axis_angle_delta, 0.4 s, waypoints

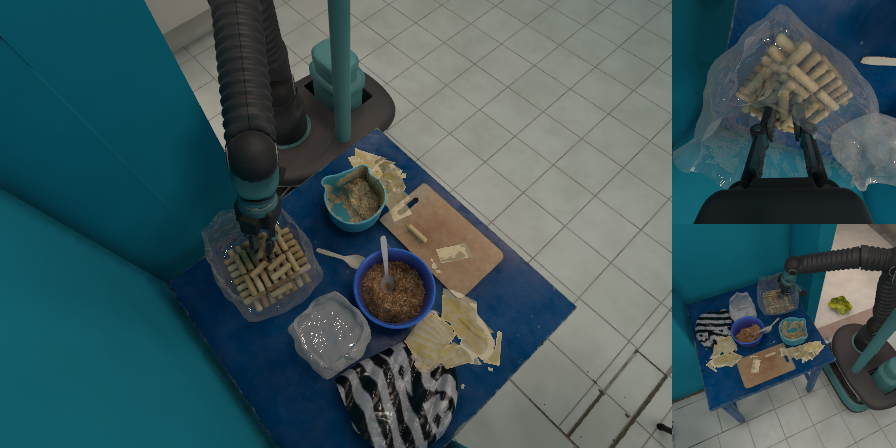R 380 420 69, 26 10 -96, -55 83 -6, 21. Camera 422 738 764, -24 -33 -91, -76 65 -4

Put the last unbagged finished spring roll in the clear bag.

position: -0.1 0.0 4.8; rotation: 0.30 -0.55 -0.78 0.2
